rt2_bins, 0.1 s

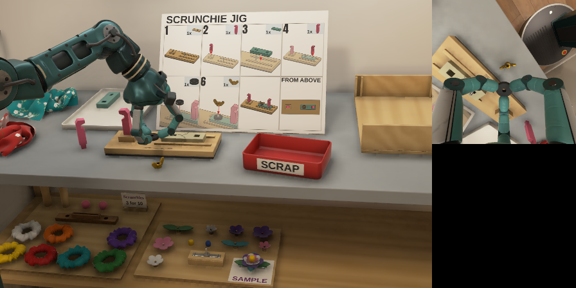R 389 -175 57, 1 0 -100, -43 90 -1, 23, tips 0 -20 136, 17 10 136, -17 10 136. Camera -575 -635 541, 86 28 -43, 28 -96 -6

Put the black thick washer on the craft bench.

0 125 137 126 130 128 133 241 128 128 128 128 128 128 128 128 128
